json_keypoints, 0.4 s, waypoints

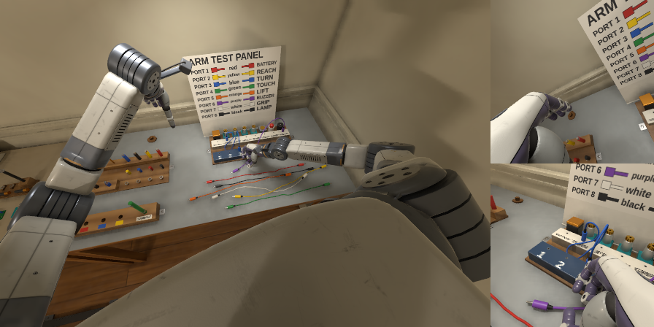R 515 -240 50, 1 51 -86, 100 -3 0, 12, tips 18 28 107, 18 66 108, 6 43 74, -10 40 66, -21 39 60. L 625 -13 356, 0 0 -100, -100 0 0, 96, tips 15 12 123, 21 -106 124, 4 -106 125, -13 -107 122, -28 -104 102. Base. Camera 112 -32 741, 48 -25 -84, -46 -89 0
{"right": {"points": [513.6, -301.6, 152.5, 499.2, -239.5, 49.6, 530.7, -240.5, 49.5], "thumb": [17.6, 28.2, 106.7], "index": [17.5, 66.1, 108.2], "middle": [6.5, 43.4, 73.8], "ring": [-9.7, 40.5, 65.7], "little": [-21.2, 38.6, 59.8]}, "left": {"points": [625.0, -13.2, 475.6, 567.0, -13.3, 355.6, 683.0, -13.2, 355.6], "thumb": [15.1, 12.0, 123.1], "index": [21.1, -105.6, 124.2], "middle": [4.0, -106.2, 125.3], "ring": [-12.5, -106.9, 121.5], "little": [-28.1, -104.4, 102.2]}, "base": [0.0, 0.0, 0.000]}

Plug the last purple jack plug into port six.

{"right": {"points": [511.6, -264.1, 127.3, 499.4, -201.5, 24.5, 531.0, -203.5, 24.4], "thumb": [17.7, 28.2, 106.7], "index": [17.5, 65.9, 108.1], "middle": [5.7, 43.5, 74.0], "ring": [-9.8, 40.4, 65.8], "little": [-20.7, 38.7, 59.1]}, "left": {"points": [624.9, -13.1, 475.6, 566.9, -13.1, 355.6, 682.9, -13.1, 355.6]}, "base": [0.0, 0.1, 0.000]}
